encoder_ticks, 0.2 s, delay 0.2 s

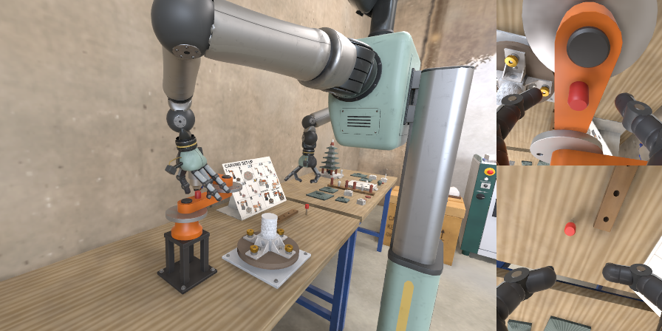R joints 90 65 -115 121 -68 -13 121, 393 -326 182, 0 0 -100, 93 37 0, 39, tips 0 -29 129, 23 102 129, 0 28 131, -23 103 129. L joints 106 73 -118 113 -65 10 -41, 449 342 265, 3 -26 -96, 99 17 -2, 69, tips 0 44 145, 23 -102 130, 0 -43 147, -23 -102 130. Torso joints 881. Base. Camera -125 801 496, 62 -76 -19, -77 -63 4
3068,2790,739,3421,1275,1901,3429,39,0,-29,129,23,102,129,0,28,131,-23,103,129,3251,2877,701,3331,1309,2161,1586,69,0,44,145,23,-102,130,0,-43,147,-23,-102,130,881,0,0,2048

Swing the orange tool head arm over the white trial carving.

3068,2790,739,3421,1275,1901,3429,39,0,-30,129,23,102,130,0,28,131,-23,103,129,3263,2883,709,3340,1291,2168,1591,73,0,46,145,23,-102,129,0,-44,147,-23,-102,129,881,0,0,2048
